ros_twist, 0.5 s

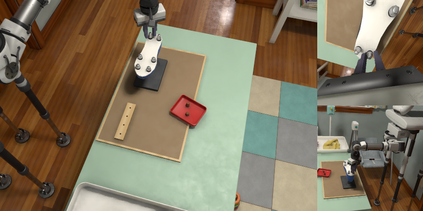R 713 292 182, 0 0 -100, -88 -47 0, 23. Camera 865 -550 1051, -7 51 -86, 99 14 0

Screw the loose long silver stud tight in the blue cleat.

twist: {linear: {x: -0.001, y: -0.001, z: 0.000}, angular: {x: 0.00, y: 0.00, z: 0.24}}
gripper: {position: 0.000}
